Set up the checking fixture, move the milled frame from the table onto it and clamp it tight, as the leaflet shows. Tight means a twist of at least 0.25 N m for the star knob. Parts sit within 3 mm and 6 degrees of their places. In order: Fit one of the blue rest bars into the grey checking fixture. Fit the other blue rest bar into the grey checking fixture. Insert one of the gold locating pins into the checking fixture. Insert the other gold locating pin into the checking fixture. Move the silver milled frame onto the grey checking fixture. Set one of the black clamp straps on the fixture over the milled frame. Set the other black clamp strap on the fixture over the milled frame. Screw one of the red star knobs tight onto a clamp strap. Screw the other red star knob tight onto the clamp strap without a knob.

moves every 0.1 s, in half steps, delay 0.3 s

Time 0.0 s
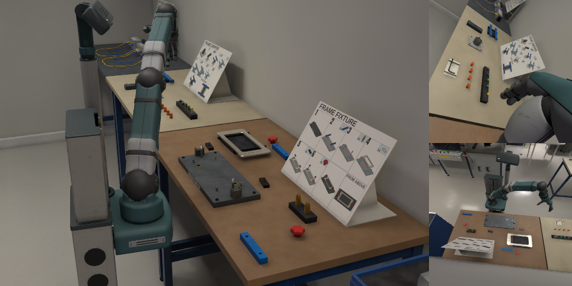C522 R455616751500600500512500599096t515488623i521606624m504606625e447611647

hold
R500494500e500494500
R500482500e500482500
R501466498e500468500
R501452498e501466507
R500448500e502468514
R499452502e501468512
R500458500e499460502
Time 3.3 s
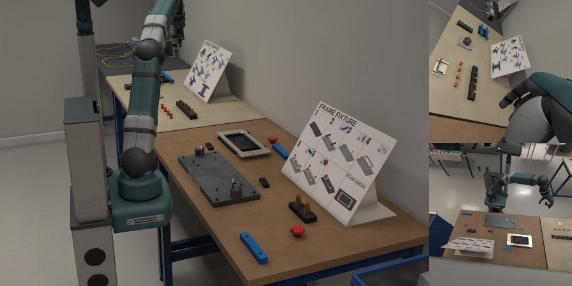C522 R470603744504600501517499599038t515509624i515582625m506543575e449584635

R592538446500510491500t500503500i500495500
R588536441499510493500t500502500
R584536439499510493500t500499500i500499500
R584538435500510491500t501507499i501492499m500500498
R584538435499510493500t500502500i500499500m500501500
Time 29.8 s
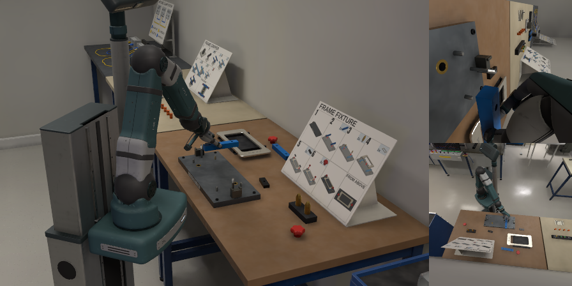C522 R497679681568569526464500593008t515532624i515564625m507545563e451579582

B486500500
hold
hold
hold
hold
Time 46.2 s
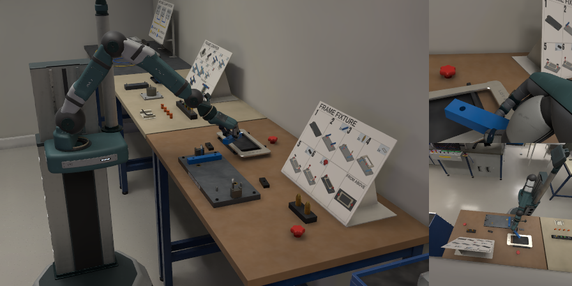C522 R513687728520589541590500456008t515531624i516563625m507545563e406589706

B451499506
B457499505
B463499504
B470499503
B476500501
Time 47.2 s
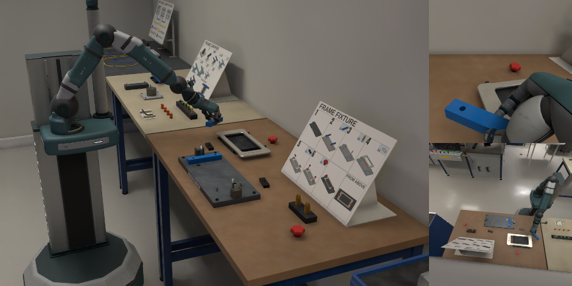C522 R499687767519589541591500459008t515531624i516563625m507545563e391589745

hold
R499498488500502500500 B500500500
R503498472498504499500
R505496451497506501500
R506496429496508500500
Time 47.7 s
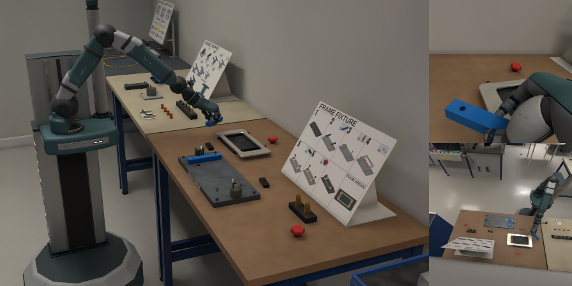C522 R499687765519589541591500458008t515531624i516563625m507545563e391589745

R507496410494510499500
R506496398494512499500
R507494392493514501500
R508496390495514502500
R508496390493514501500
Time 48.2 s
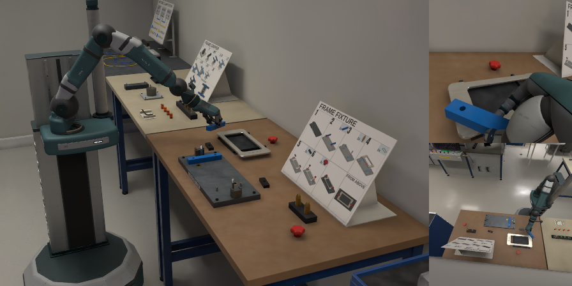C522 R501686743522591535587498450008t515531624i516563625m507545563e391588739

R509496388493512501500
R509496388493512501500
R507496389493512501500
R507496389493512501500
R507496389495512502500
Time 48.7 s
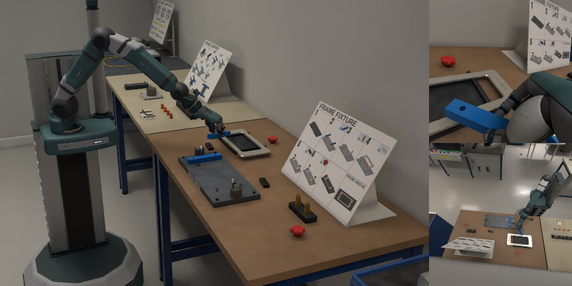C522 R504685717525593528581496442008t515531624i516563625m507545563e393590730

R507494389495512502500
R505496388493510501500
R507494389493510501500
R507496389494510504500
R507496389494510504500
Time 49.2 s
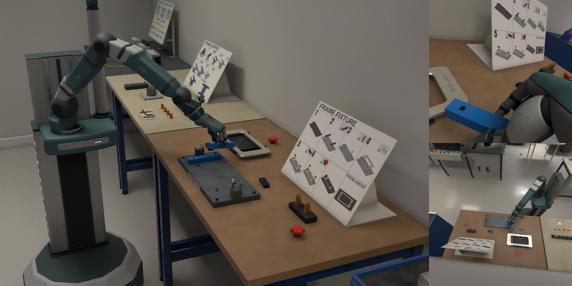C522 R506684687526595520574494434008t515531624i516563625m507545563e396595720

R504496390495508502500
R504494390493508501500
R504494390495508502500
R504496390494508504500t505525491
R504496394494506504500
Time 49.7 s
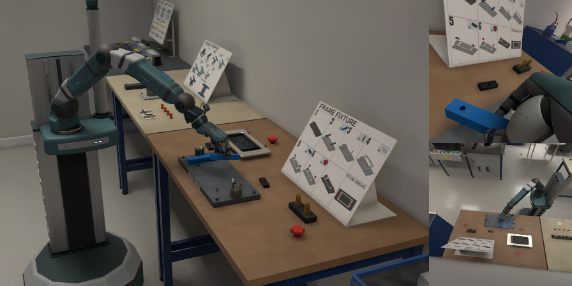C522 R508683655524596512568492427008t515531624i516563625m507545563e401604709

R503496405495506502500
R503496419496504500500
R501496440496504500500
R501498462497502501500
R500498482
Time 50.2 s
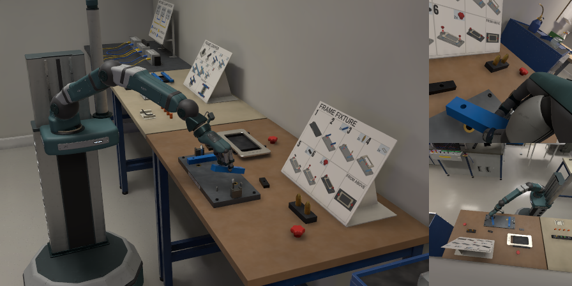C522 R510683630521597507565491424008t517530624i516563625m507545563e405618697

hold
hold
hold
R501498512501500498500
R503496526502500496500
R506494550504502493500t502525490
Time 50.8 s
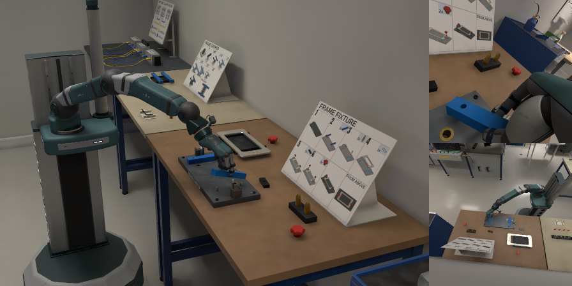C522 R510683626521598506564491424008t517530624i516563625m507545563e406623694

R510496570506502492500
R513494589509500491500
R514494601510500489500
R516494606511500488500
R516494606513500488500
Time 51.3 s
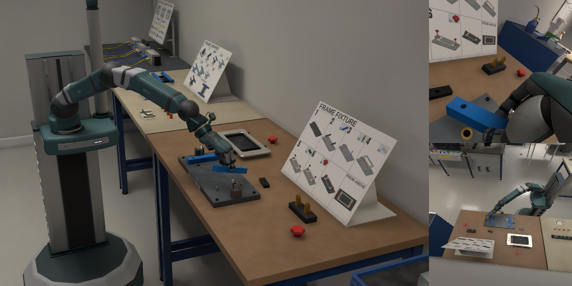C522 R512682639526596510563490423008t516531624i516563625m507545563e405613701

R518494607512500490500
R518494607512498490500
R518496607514498489500
R517496605514500489500
R516494598513498491500
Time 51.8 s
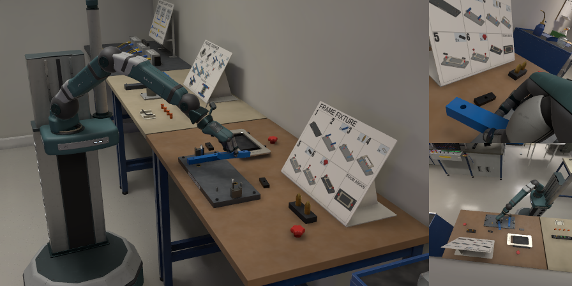C522 R516681667537591519562491422008t516531624i516563625m507545563e402603713

R512496582510498494500
R511496559507498495500
R506498537505498498500
R504498520503500499500
hold
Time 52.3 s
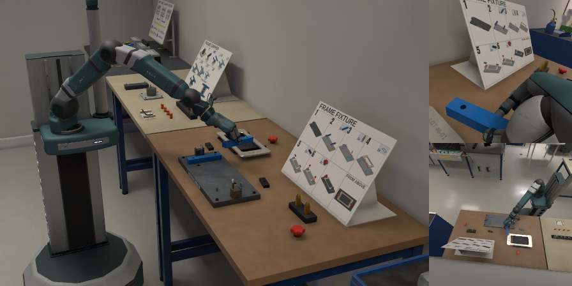C522 R521680693544585530563495423008t516531624i516563625m507545563e402599721

hold
R499498502500500500500
hold
hold
B503500495
B512500482
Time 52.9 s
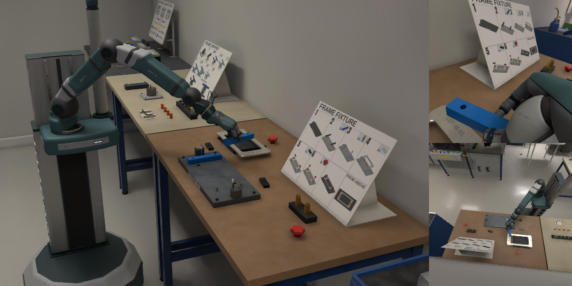C522 R521680696544584531563495423008t516531624i516563625m507545563e402599722

R500500496 B525499464
R500502491 B535498449
B540498442
B539498444
B533499452
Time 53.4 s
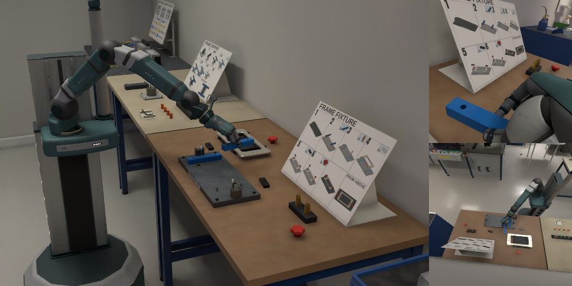C522 R517680662547584525553495415008t516531624i516563625m507545563e402599707

Rt502525490i505473488 B524499466
B511500484
R499496506
hold
hold
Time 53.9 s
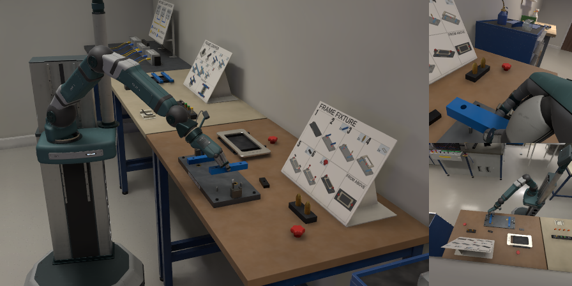C522 R508680628550584519542496409008t515530624i515563625m507545563e399599684

hold
R500500500
hold
hold
hold
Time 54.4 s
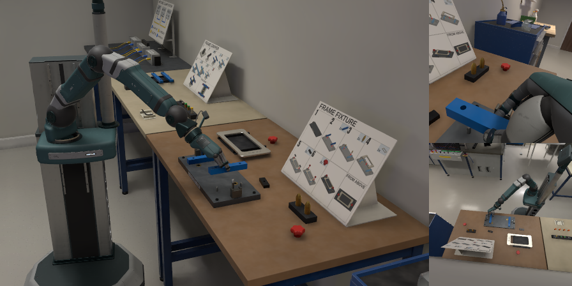C522 R508680629550584519542495409008t515530624i515563625m507545563e399599684

hold
R499504497
R501510494
R503520490503502499500
R502528487503504499500
R501532489501504498500
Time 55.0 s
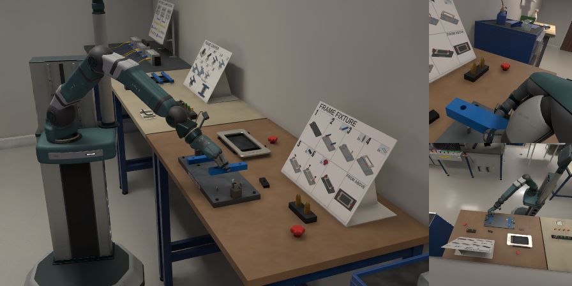C522 R508681629550584519542495409008t515530624i515563625m507545563e400600684

R500532491501502498500
R500530496
R499528497
R498522499
R498518499
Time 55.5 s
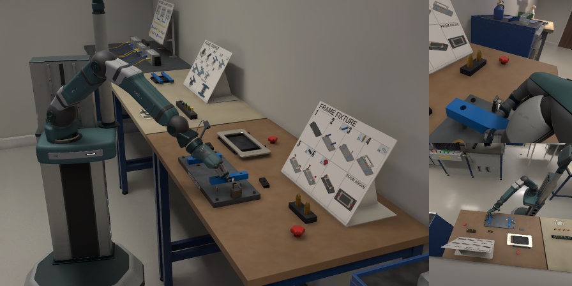C522 R509690626551584519540496408008t515530624i515563625m507545563e403604681

R499516502
R499516502
R500510500
R498506499
hold
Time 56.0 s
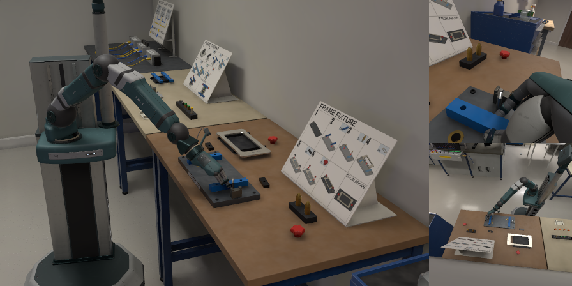C522 R509695626551584519540496408008t515530624i515563625m507545563e404606680

hold
R500502500t501519493i504479492
Rt500507498i501493498
Rt500499500i500501500
Rt500497500i499503500
Rt500495500i500505500
R500502500t500492500i500508500m500499505
Ri500506500m500499506
Rt500497500i500503500m500500506
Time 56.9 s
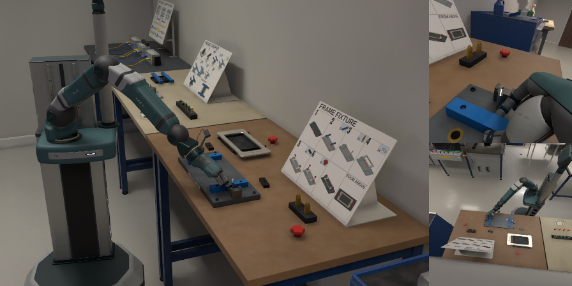C522 R509696626551584519540496408012t516528624i515566625m507545563e405607680

R498498499m499500506
R496494498m499500505
R495488497m500500502
R489478495500502500500m500500502
R482468491497500501500m500500502
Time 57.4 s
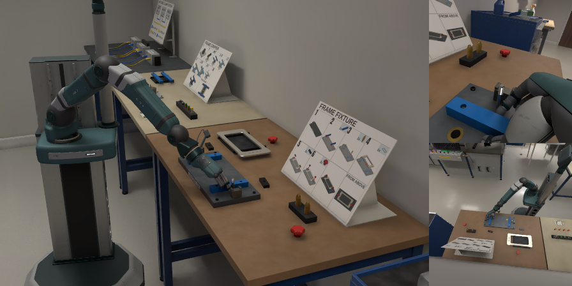C522 R509696626551584519540496408021t516521624i515572625m506544571e404607680

R477466484492496507500
R475468474486490511500
R476476463477482515500
R476482454470476521500
R476488450465470525500
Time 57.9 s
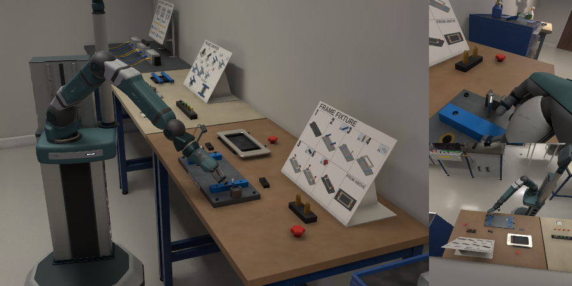C522 R504688622547587515543492410021t516522624i515572625m506544574e400602681

R475490447463468529500
R475492447463468529500
R475492447464468527500
R475494447464468527500
R475494447463468529500
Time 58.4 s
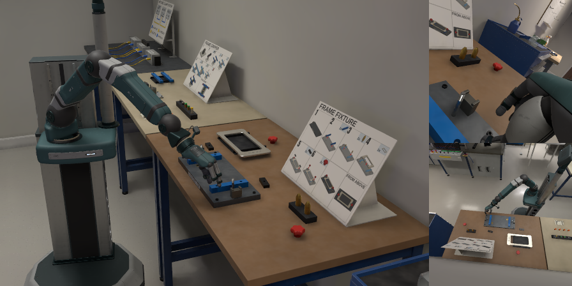C522 R496685608524597495568479430021t516522624i515572625m506544574e398603677

R473494446465468529500
R474494449465468529500
R474496449465468529500
R472496448467468530500
R476496454470472528500
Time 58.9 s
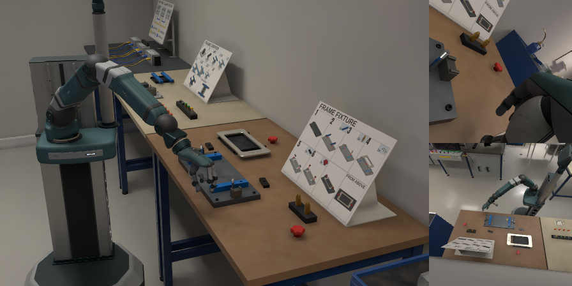C522 R489683593504594467591483461021t516522624i515572625m506544574e397605672

R480496461475476523500
R485498472481482515500
R488500483488490510500
R493500492496496504500
R497500496499498502500
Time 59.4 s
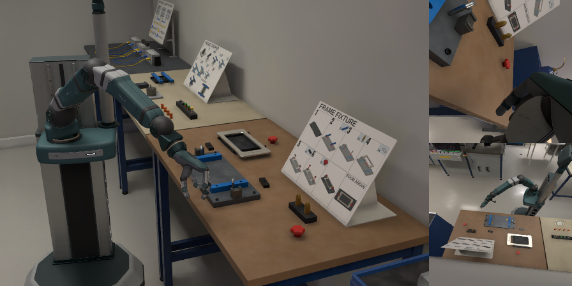C522 R483682582495583445599497486021t516522624i515572625m506544574e397608669

hold
hold
B501500501
B506500507
B517500517
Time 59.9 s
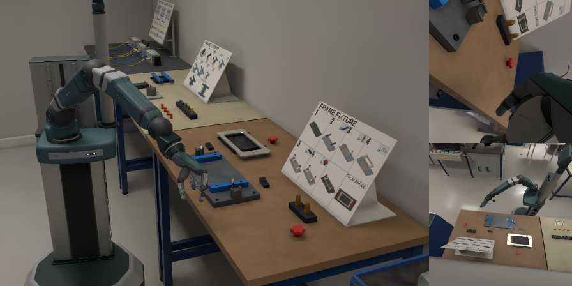C522 R482682580494581442599500490021t516522624i515572625m506544574e396608668

B530501529
R502502496 B540501540
R502502501 B550502549
R502500501 B557503556
B562503562
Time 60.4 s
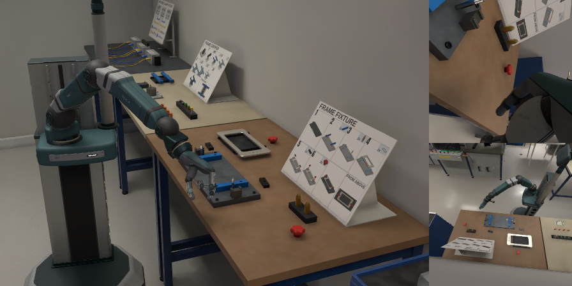C522 R497682581499581441600500498021t516522624i515572625m506544574e404608661

B564504563
R499500502 B564504565
R501500503 B561504562
B555503555
B548502548
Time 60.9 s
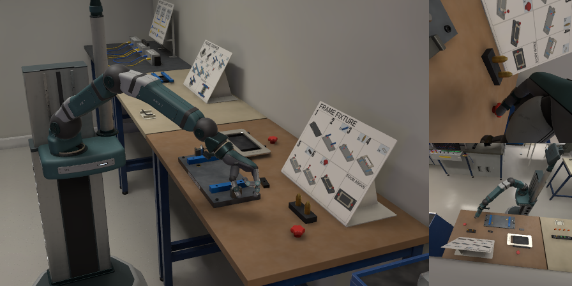C522 R537682589513581443598500522021t516522624i515572625m506544574e427608645

B540502539
R498500499 B529501529
B517501516
R496496498
hold
